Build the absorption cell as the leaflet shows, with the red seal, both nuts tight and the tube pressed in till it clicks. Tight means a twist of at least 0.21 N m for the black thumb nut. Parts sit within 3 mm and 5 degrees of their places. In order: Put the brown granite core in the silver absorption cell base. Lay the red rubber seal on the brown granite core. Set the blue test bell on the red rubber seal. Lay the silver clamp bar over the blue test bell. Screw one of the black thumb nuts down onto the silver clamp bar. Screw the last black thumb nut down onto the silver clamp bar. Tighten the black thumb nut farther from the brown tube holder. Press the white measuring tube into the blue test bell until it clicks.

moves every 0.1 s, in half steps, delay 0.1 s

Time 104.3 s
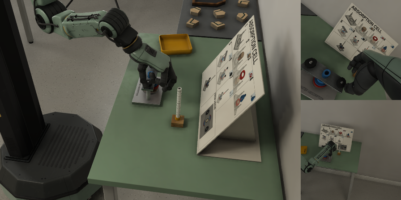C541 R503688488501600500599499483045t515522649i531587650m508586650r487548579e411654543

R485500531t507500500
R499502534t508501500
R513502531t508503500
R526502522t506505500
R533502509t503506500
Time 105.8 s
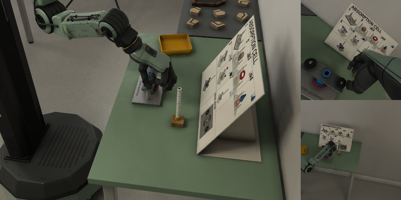C541 R504688487501600500599499483037t514530647i531587650m508586650r487548579e412654543

R488502530t504489501
R501502533t506493501
R514502530t508498501
R524502521t507502500
R524500514t505506500
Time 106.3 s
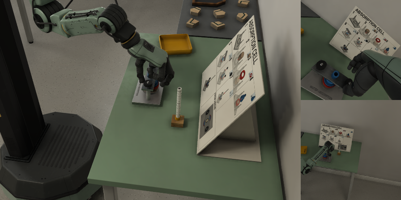C541 R503688495500600500599500483053t518514649i531587650m508586650r487548579e409655547

R515500517t503509499
R492500514t500507500
R470500505t499505500
R459500489t498503500
R462500471t498502500
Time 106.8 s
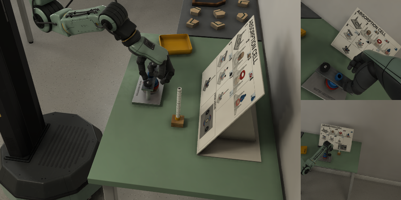C541 R502688497501600500599499483044t521524649i531587650m508586650r487548579e408656549

R476500468
Rt499501500
hold
R500500500
hold
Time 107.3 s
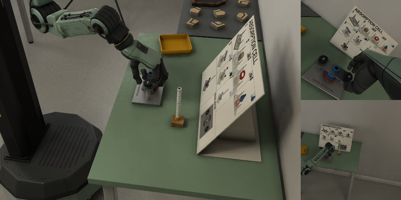C541 R498688493501600500599499483042t520525649i531587650m508586650r487548579e406656548

Rt500504500i499494500m501496500
R503502499t500506500i499493500m501495500
R502502501500502500500i500493500m500494500
Rt500505500i500493500m500494500
R500500500500504500500t500505500i500493500m500494500
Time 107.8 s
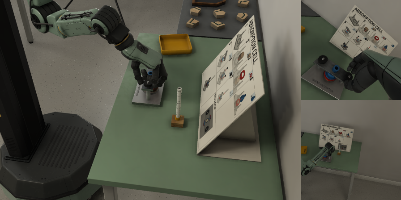C541 R498688493501600500598499482029t520531649i531579651m508580650r487548579e406656548

R500500500500504500500t500505500i500493500m500494500
R500500500500506500500t499500500i500493500m500494500
R500500500500508500500t500502499i500497499m500499499
R500500500500520500500t501516496i499492497m499494497r500500499
R500500500500538500500t503530490i497486494m499488494r500500496
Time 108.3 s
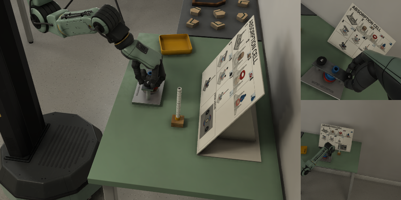C541 R498689492500600500596500472021t519533649i531572650m508575650r487549579e405657549

R500498500500550500500t505539484i496481492m499483492
R500498500500554500500t506538485r500500496
R501498498498554499500i497481492r500500497
R501498498497554501500r500500497
R500498500499554502500m499484493r500501497
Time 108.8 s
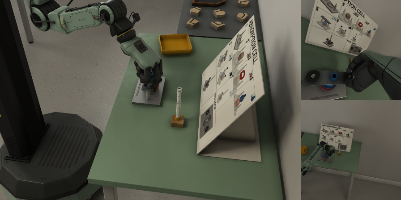C541 R497689493500600500570500429018t518536648i532571650m508573649r487549573e404658554

R502498501500556500500
R501498498500558500500r500501497
R501498498500558500500
R501498498499562502500t509537485r500501497
R501498498499564502500
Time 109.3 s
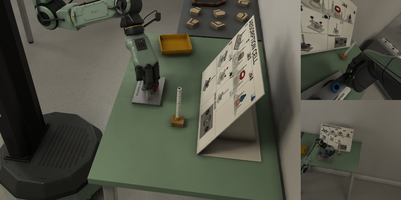C541 R498689493501600500528500404017t516536648i532571650m507573649r487550570e409657555

R500498500500550500500
R500496500500524500500t511537485i495482493r500501499
hold
hold
R500498500502516501500
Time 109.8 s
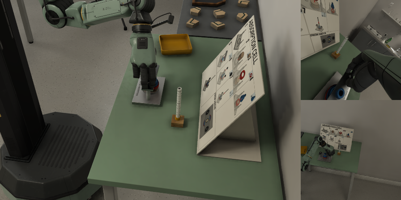C541 R498688493501600499499499400017t516536648i532571650m507573650r487551567e416654554

R500498500502534501500
R500498500499542502500t513537485i496481492m500483492
R500498500499544502500
R500498500500546500500
R500498500500542500500
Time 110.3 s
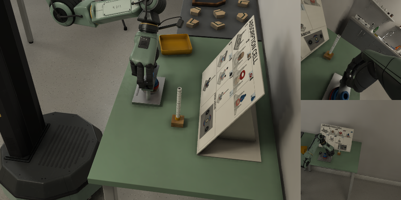C541 R498689493500600499467499406017t515536648i532570650m508574650r487551567e424651552

R500498500502526501500t516537485i495481492m499482491
R499498502502510501500
R497498501t519537485m498481491
hold
Rt515528491i495486495m499485494
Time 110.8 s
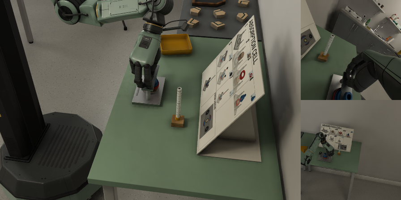C541 R498689493500600500453500412016t513537648i533570649m508575650r487551567e429649550

R498498499500500500500t505510498i498495498m501495498
R498498499500498500500t499500500i500500499m501500500
R497498501500498500500t500499500i501500500m501501500
R499498502500498500500i500501500
R499496502500498500500t501500500m500501500
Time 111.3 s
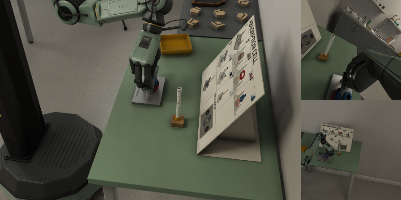C541 R498688493500600500455500411020t512535648i534572650m509577650r487551567e429649550

R499492502t501498499i499502499m500503499
R500484500t503494499i500508499m500506499r500499503
R499478502t504492500i499514499m500509499r500499506
R500468504t504494501i498512500m500507500r500499506
R502460510500496500500t503497501i498506501m499503500r500499507
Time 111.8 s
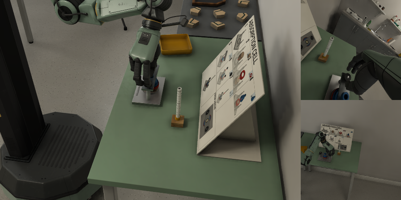C541 R498684493500600500455500411036t516528648i533583649m509585649r487550572e429649550

R503468519500480500500t502499501r500499506
R503482525500460500500r500499505
R502494527500448500500t501500500r500499503
R503496525500442500500t501500500
R504498526500440500500
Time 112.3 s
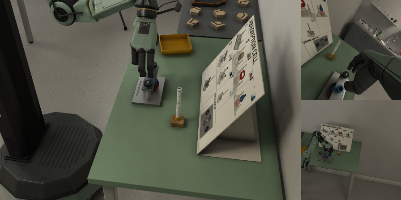C541 R499678499500600500492500400041t519527649i531586650m508586649r487548580e421653555

R506502528500440500500
R505502530501442498500
R504502532501442498500
R504502532501440498500
R502504531500440500500
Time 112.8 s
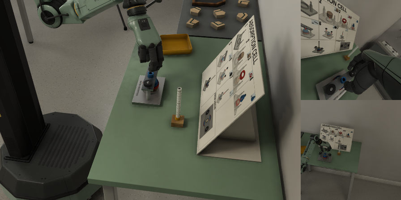C541 R500678508500600499548500412041t519526649i531586650m508586649r487548580e408657558

R503504529500440500500
R506504528503442499500
R504504526503442499500
R503504523501442498500
R503506523503444499500
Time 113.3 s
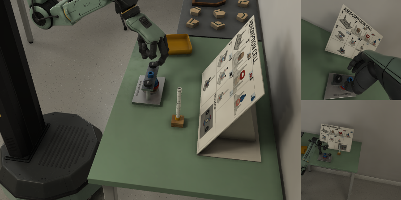C541 R501679515500600499585500448041t519526649i531586650m508586649r487548580e403658559

R504508521503452499500
R503516519502472501500
R501524518502490501500
R502516512
hold
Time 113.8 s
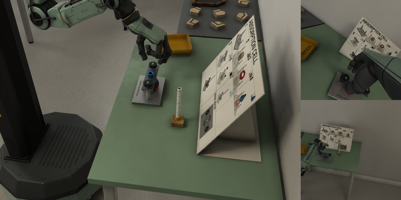C541 R502683520500600500597500475041t519526649i531586650m508586649r487548580e401658558

R500500500
hold
R500502500
R500510500
R500520500
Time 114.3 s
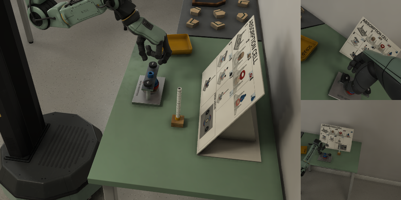C541 R502684520500600500597500475041t519526649i531586650m508586649r487548580e401659559

R500524500
R500520500
R500512500
hold
hold
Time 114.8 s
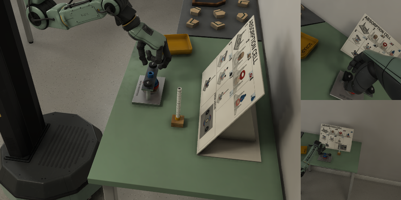C541 R502688520500600500597500475041t519526649i531586650m508586649r487548580e399659559

R497500501t500501500i500498500
R496502500500502500500t500505500i500495500m500496500
Ri500495500
R500500500500502500500t500504500i500495500m500496500
R500500500500504500500t500504500i500495500m500496500
R500500500500504500500i500495500m500496501
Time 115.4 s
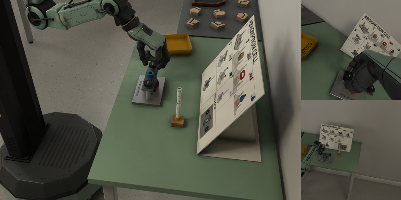C541 R501689520500600500596500473031t519531649i531581650m508582649r487548580e398659560

R501500498498506499500t500504500i500495500m500496501
R501500498498510499500t500504500i500495500m500496500
R500500500500518500500t500499500i499500500m500494500
R500500500500524500500m500494500
R500500500500526500500t501508498i499495498m500497498r500500499
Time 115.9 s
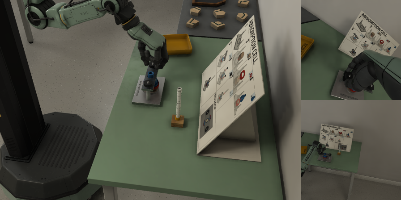C541 R502689520500600500592500462024t519533649i531576650m508576651r487548580e398659561

R498502499500526500500t502523493i499487496m500491495r500500497
R497500501500526500500t504535487i498481494m499485492r500500496
R499500502500522500500t503529490i497485495m499488494
R500500500500512500500t504524492m499489495r500500497
Rr500500497
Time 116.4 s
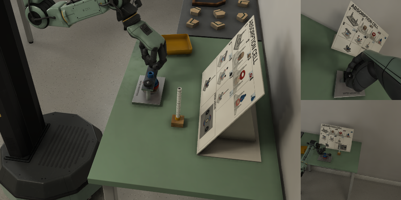C541 R502689520501600500582499443018t517537648i532574650m507574649r487548576e398659562

Rt507526491m500489495r500500497
Rt507530489i497483494m500487494r500501497
R499498497499504502500t508535486i497481493m500484493r500501497
R498498499499514502500r500501497
R498500499500526500500r500501497
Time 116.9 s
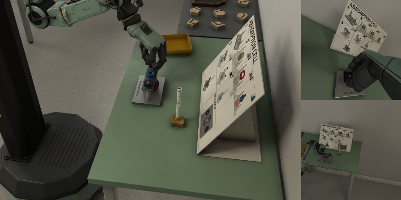C541 R502689520500600500581500441018t517537648i531574650m507574649r487549571e398659562

R498500499500532500500i496481493
R499500497500532500500
R499500497499530502500t512534486r499502499
R497498497499528502500
R495500496500518500500t516535486r500501499
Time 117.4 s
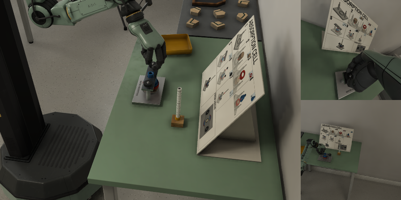C541 R502689521501600500563499422017t512538647i532572649m508575649r486551568e401659562

hold
hold
R495500496501512503500t517535486
R493500495501522503500
R492500494499524502500t518536485i495482492
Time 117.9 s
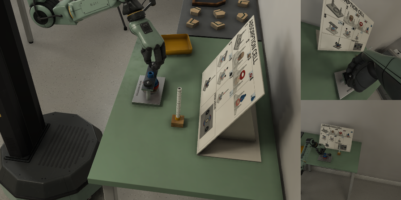C541 R502689521501600500553500415017t513538647i532572649m508575649r486552567e403658562

R492498494499524502500
R492500494499516502500t519536485i495481492
R492500494
hold
Rt516536484i496478491m499488494
